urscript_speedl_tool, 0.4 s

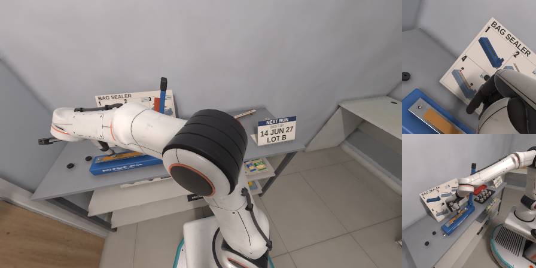R -415 497 419, 0 100 2, -28 -2 96, 30, tips 21 31 176, 22 102 178, 9 61 105, -14 57 94, -30 55 85. Base. Camera 1426, 0 69 72, 100 0 0

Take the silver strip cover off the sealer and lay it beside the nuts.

speedl(in_tool([-0.029, -0.004, 0.040, 0.03, 0.03, 0.15]), a=5)
rq_move(200)
set_thumb([0.000, 0.000, 0.000])
set_index([0.000, 0.000, 0.000])
set_middle([0.000, 0.000, 0.000])
set_ring([0.000, 0.000, 0.000])
set_little([0.000, 0.000, 0.000])
set_base([0.000, 0.000, 0.000])
